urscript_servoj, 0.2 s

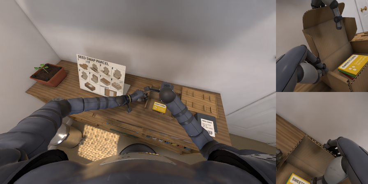R joints 12 20 -34 120 -14 -90 53, 492 -160 993, 16 -5 -99, 94 -31 17, 70, tips 15 4 124, 21 89 125, 4 89 125, -12 90 122, -27 91 109. L joints 50 26 -99 77 53 16 20, 496 -63 893, 11 -63 -77, -55 61 -58, 0, tips 13 -50 121, 22 -48 125, 3 -54 126, -13 -47 121, -28 -49 109. Torso joints 848. Base. Head 0 56. Camera 118 1 1548, 56 0 -83, 0 -100 0
servoj([0.2041, 0.3439, -0.5899, 2.0964, -0.2478, -1.5785, 0.9167]) # right
rq_move(69) # right
set_thumb([0.015, 0.004, 0.124]) # right
set_index([0.021, 0.089, 0.125]) # right
set_middle([0.004, 0.089, 0.125]) # right
set_ring([-0.012, 0.090, 0.122]) # right
set_little([-0.027, 0.091, 0.109]) # right
servoj([0.8707, 0.4576, -1.7293, 1.3418, 0.9209, 0.2771, 0.3488]) # left
rq_move(255) # left
set_thumb([0.013, -0.050, 0.121]) # left
set_index([0.022, -0.048, 0.125]) # left
set_middle([0.003, -0.054, 0.126]) # left
set_ring([-0.013, -0.047, 0.121]) # left
set_little([-0.028, -0.049, 0.109]) # left
set_torso([0.848])
set_base([0.000, 0.000, 0.0000])
set_head([0.0008, 0.9760])

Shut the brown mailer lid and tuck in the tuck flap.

servoj([0.1960, 0.3458, -0.5905, 2.1050, -0.2511, -1.5805, 0.9185]) # right
set_thumb([0.015, 0.005, 0.124]) # right
set_middle([0.004, 0.090, 0.125]) # right
set_little([-0.028, 0.092, 0.108]) # right
servoj([0.8677, 0.4428, -1.7428, 1.3147, 0.9181, 0.2775, 0.3546]) # left
set_thumb([0.016, -0.048, 0.122]) # left
set_index([0.021, -0.044, 0.124]) # left
set_middle([0.004, -0.051, 0.124]) # left
set_base([0.000, 0.000, 0.0001])
